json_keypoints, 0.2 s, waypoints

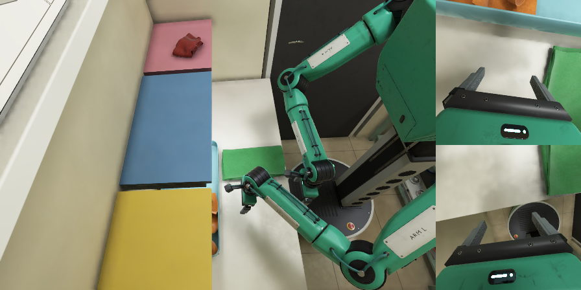R 358 165 65, 13 4 -99, -4 -100 -4, 104. L 599 183 68, 23 4 -97, -4 -100 -5, 104. Base. Camera 633 467 1027, 6 -50 -86, -100 2 -8
{"right": {"points": [342.3, 160.2, 183.7, 360.3, 226.5, 67.5, 355.6, 103.0, 62.1]}, "left": {"points": [570.7, 178.9, 184.9, 596.3, 121.5, 65.3, 600.8, 245.5, 71.2]}, "base": [0.0, 0.0, 0.000]}

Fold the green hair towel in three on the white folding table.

{"right": {"points": [349.3, 152.3, 182.4, 366.7, 219.5, 66.6, 361.7, 96.1, 60.3]}, "left": {"points": [577.3, 171.1, 182.7, 602.1, 114.6, 62.4, 606.6, 238.5, 69.3]}, "base": [0.9, -0.9, -0.001]}
